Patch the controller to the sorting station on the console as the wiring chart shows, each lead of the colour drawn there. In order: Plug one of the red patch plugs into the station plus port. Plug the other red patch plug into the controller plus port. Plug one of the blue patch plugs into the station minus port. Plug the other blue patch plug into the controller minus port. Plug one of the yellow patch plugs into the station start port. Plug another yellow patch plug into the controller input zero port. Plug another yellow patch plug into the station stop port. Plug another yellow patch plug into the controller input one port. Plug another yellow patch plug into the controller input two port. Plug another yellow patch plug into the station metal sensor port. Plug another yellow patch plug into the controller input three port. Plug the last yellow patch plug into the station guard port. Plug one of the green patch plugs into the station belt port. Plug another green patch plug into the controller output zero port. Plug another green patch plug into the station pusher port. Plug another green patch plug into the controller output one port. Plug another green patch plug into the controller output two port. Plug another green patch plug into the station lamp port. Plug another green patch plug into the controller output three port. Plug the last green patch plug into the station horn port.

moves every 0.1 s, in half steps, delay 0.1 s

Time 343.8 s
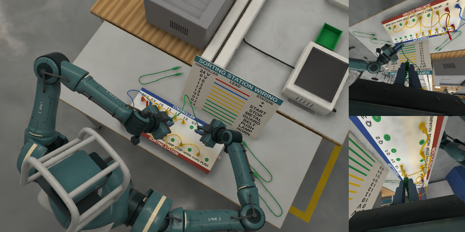C574 R528834333446577534446500416010e564774240 L498778325546585524452501588010e410716350

R495532526500488500500 L480566501500494500500e509508504
R491532524500490500500 L485564501500494500500
R487532523500490500500 L486564503500496500500
R485532522500492500500 L485560505500496500500
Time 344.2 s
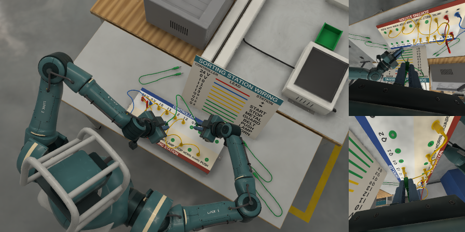C574 R526841338443577529454499411010e563778249 L494792325546585526448501586010e412719352

R486534520500494500500 L483560504500494500500
R488536515502496501500 L483560504502494501500
R492536510 L483562504500496500500e519522505
R495534507500498500500 L485562505500496500500e519524505
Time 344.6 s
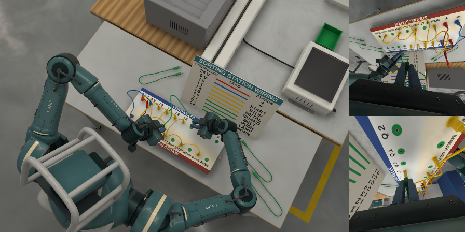C574 R523849342441576527458500409010e560783256 L490806326544585529445500584010e416724354

R496532505 L486562503500494500500e523530507
R499526502 L484560503500494500500e523534507
R502520501 L486556503500496500500
R500514500 L489548502500496500500
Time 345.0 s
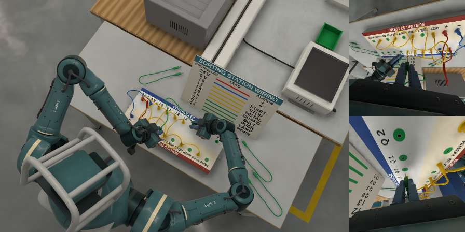C574 R523855343441576526459499409010e559787259 L487820327543585530442501581010e421732356

R500508500 L492540503
L495528502500498500500
L497516503
L497508501
